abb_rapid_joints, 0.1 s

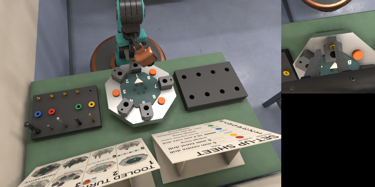R joints -5 -26 123 0 83 -10, 387 29 150, 0 0 -100, -27 96 0, 28. Camera 905 34 777, -47 4 -88, 3 100 3
MoveAbsJ [-5.1,-26.4,123.1,0.0,83.1,-10.5], vmax, fine, tool0;
g_MoveTo 28.1;

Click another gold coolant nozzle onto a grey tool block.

MoveAbsJ [2.9,-24.4,121.1,0.0,83.2,-18.4], vmax, fine, tool0;
